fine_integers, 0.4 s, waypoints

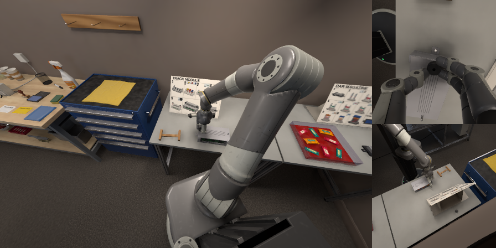R 471 -158 84, 0 0 -100, 94 -34 0, 16, tips 0 -21 175, 30 12 176, 0 18 178, -30 98 175. Base. Camera 11 130 788, 59 -21 -78, -34 -94 0
47079,-15767,8415,25734,18002,-55,1650,0,-2148,17527,3034,1181,17599,0,1832,17787,-3034,9769,17476,0,0,0

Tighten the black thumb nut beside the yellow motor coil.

46607,-15087,8491,30943,5520,-96,161,0,-155,16689,3034,183,17105,0,2,17101,-3034,9498,17675,3,-1,3
